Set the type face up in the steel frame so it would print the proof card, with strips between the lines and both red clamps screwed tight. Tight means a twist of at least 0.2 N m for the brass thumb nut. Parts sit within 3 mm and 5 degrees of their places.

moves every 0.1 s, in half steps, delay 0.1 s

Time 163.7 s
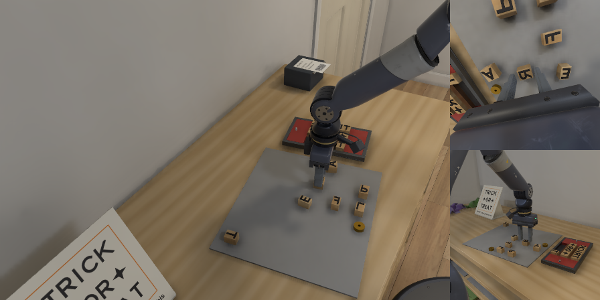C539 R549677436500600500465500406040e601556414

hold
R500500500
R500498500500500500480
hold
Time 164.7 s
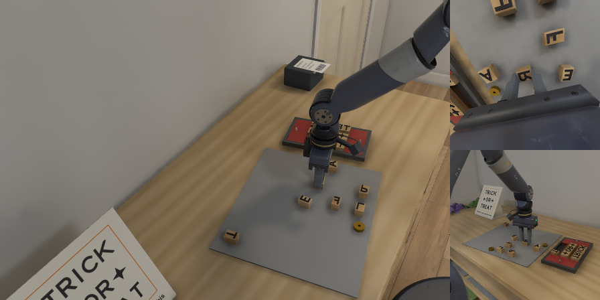C539 R548678437500600500465500406029e601556414

R512450521496502501500
R522454543493502503500
R532470569489502504500
R538488586488504507500
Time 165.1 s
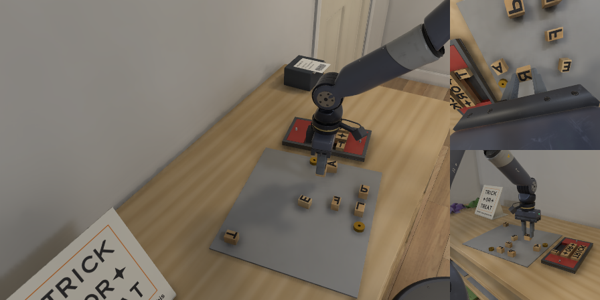C539 R550669441499600498465497406029e606552416

R541500592488506507500
R540500590487506505500
R538502584487504505500
R533504577489502504500
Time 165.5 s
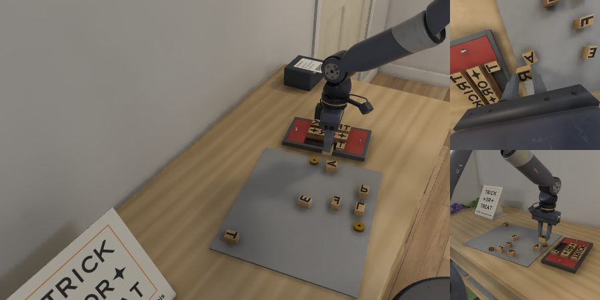C539 R559668461494599487462486409029e612554429

R526508559493502503500
R517510534496502501500
R509508514
R503504503
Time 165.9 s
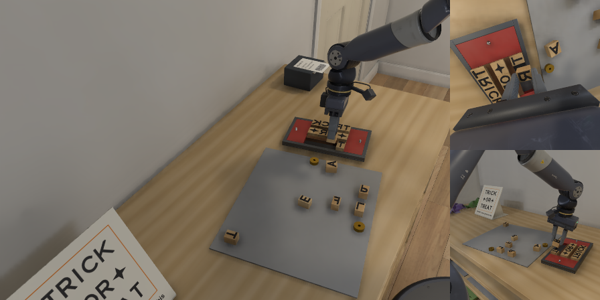C539 R564670474492598481461479411029e615559438

hold
hold
hold
R502506499499500498500
R502516499497500497500
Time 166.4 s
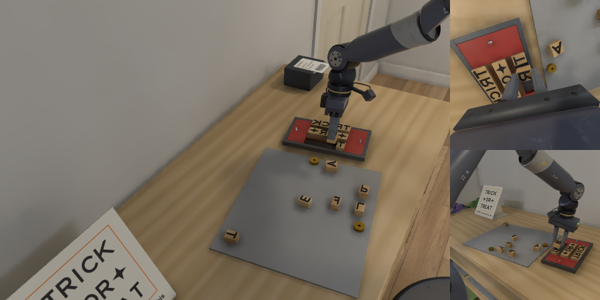C539 R564670474492598481460480410029e614559438

R502520499
R502520499500500500500
R503512501
R505504502
